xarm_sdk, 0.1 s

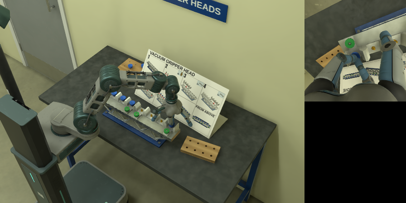R 379 -470 162, 1 -1 -100, 91 42 1, 0, tips 0 -5 156, 98 0 156, 0 7 157, -98 0 156. Base. Camera -649 -1170 1579, 55 44 -71, 60 -80 -3
arm.set_servo_cartesian([378.8, -469.8, 161.8, 179.6, 0.6, 114.5])
arm.set_gripper_position(0)
arm.move_thumb(0.0, -5.4, 156.5)
arm.move_index(97.6, 0.0, 155.8)
arm.move_middle(0.0, 6.7, 156.8)
arm.move_ring(-97.5, 0.0, 155.9)
base.move(0.0, 0.0, 0.0)

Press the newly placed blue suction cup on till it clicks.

arm.set_servo_cartesian([377.3, -469.9, 161.7, 180.0, 0.0, 114.5])
arm.set_gripper_position(2)
arm.move_thumb(0.0, 17.0, 140.8)
arm.move_index(97.6, 0.0, 155.3)
arm.move_middle(0.0, -26.7, 130.1)
arm.move_ring(-97.6, 0.0, 155.3)
base.move(0.1, 0.0, 0.0)
